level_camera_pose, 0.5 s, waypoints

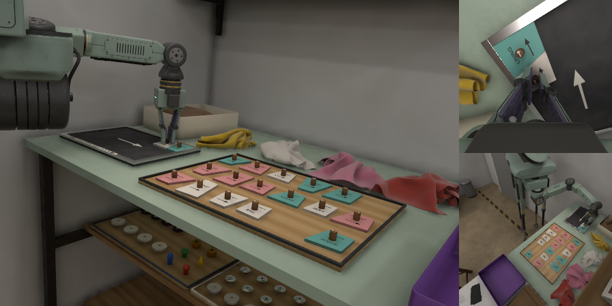R -164 283 1153, -1 100 0, -91 0 -42, 11. Base. Camera 319, 3 26 96, 100 -9 0
R459571538499600500409500458011 B500500500

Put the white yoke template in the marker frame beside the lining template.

R459571538500600500409500458031
